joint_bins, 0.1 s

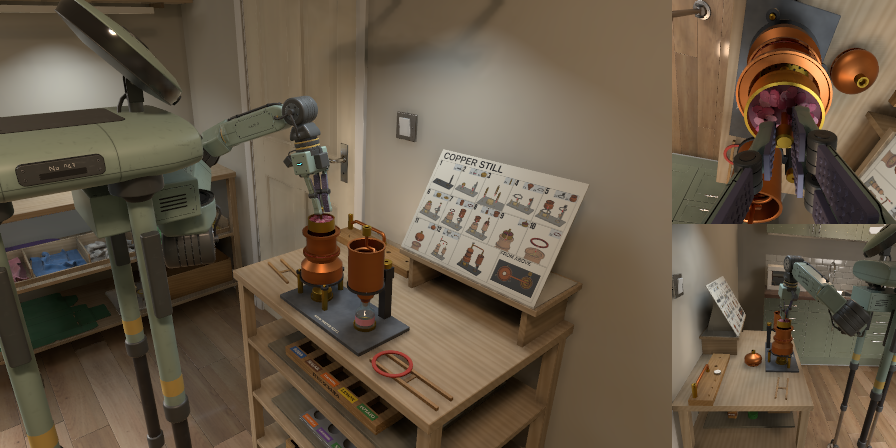R joints -68 106 54 122 -127 -96 9, 562 -43 281, 7 -23 -97, 96 27 0, 12. Torso joints 621. Base. Camera -121 -1011 715, 56 74 -38, 80 -61 0

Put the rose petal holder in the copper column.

128 127 129 129 129 129 128 15 128 128 128 128
